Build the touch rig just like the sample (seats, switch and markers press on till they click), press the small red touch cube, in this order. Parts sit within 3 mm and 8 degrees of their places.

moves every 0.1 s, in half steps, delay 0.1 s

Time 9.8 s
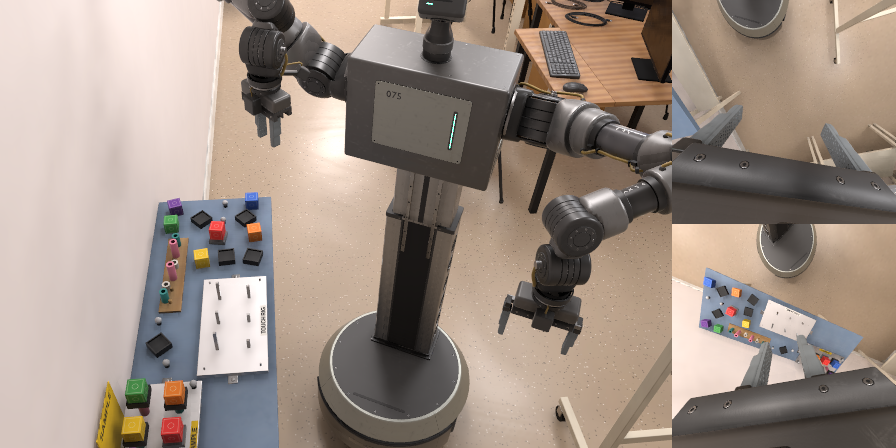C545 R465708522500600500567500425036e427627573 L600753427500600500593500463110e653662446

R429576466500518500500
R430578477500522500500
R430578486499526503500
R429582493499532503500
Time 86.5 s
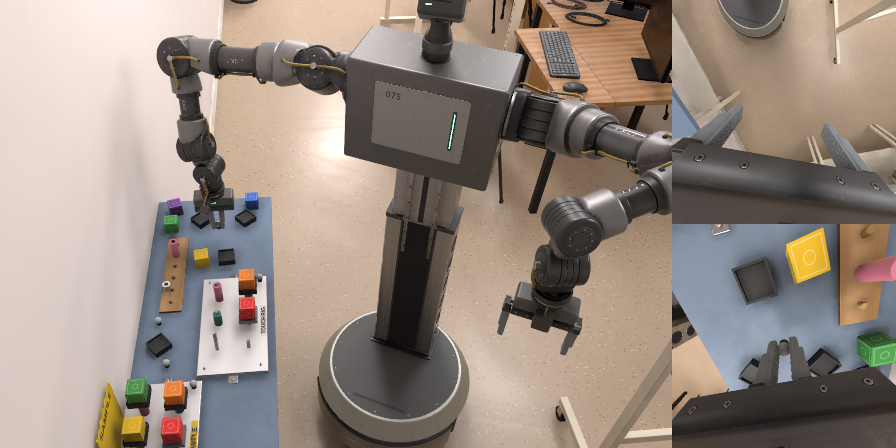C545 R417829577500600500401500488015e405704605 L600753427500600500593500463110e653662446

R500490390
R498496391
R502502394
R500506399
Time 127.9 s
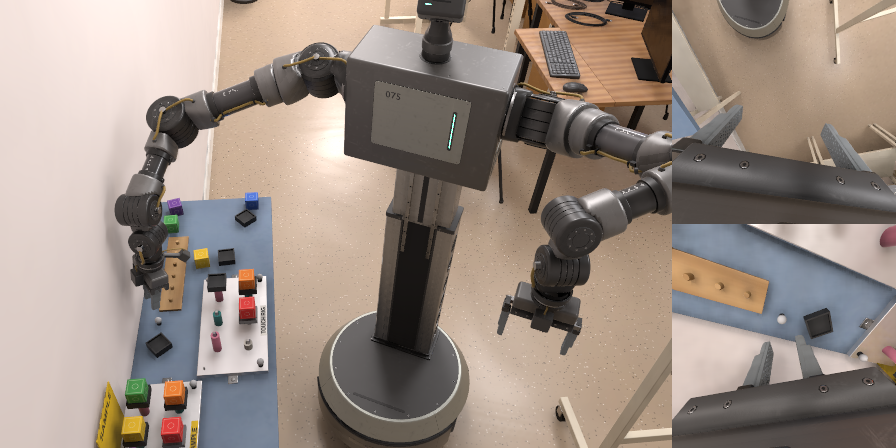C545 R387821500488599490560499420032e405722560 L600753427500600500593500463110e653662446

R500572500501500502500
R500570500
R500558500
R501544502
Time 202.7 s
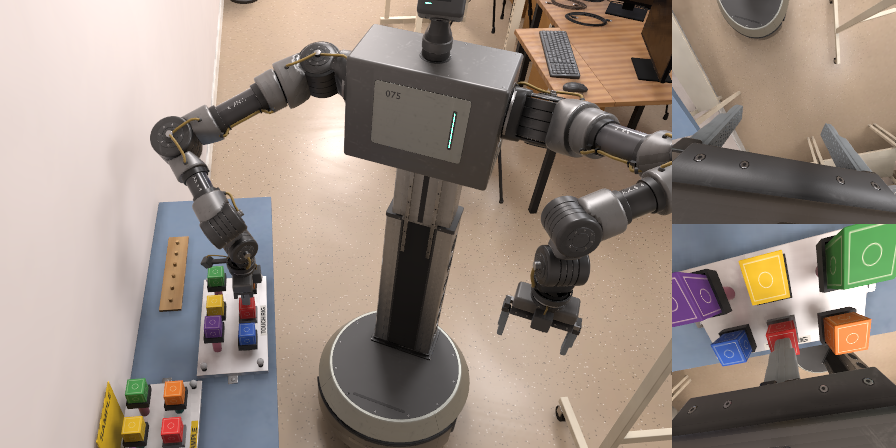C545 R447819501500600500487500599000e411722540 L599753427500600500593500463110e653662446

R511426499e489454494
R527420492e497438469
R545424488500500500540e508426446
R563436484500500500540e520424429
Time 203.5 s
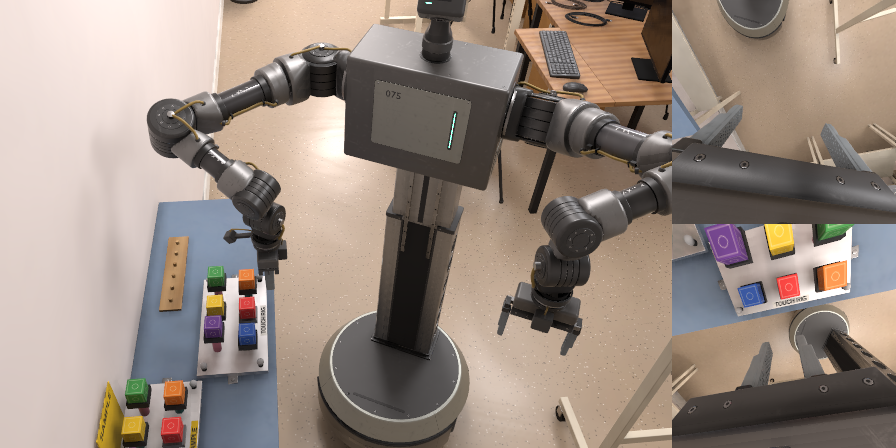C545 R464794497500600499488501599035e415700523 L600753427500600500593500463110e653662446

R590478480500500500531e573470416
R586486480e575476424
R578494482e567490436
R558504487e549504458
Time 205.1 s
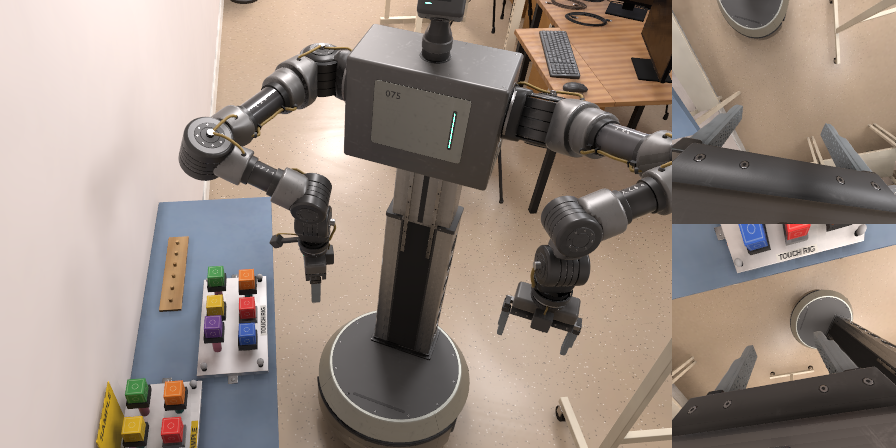C545 R491790491500600499488501599080e438695499 L599753427500600500593500463110e653662446

hold
hold
hold
hold
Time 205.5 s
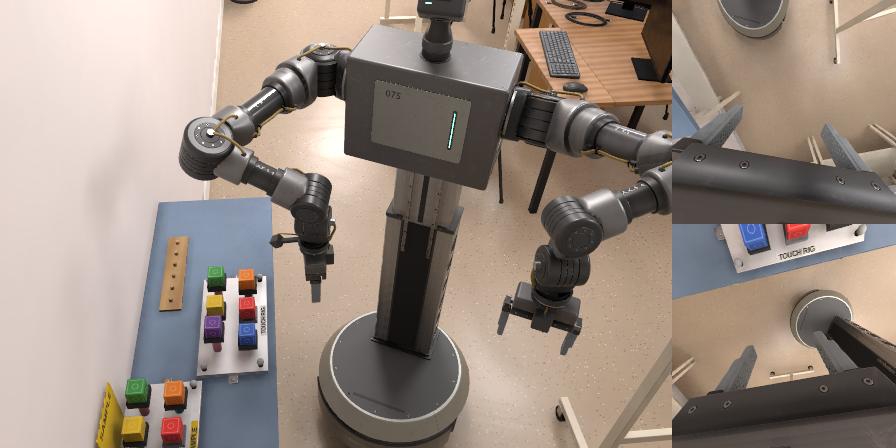C545 R492790491500600499488501599080e438695499 L600753427500600500593500463110e653662446

done
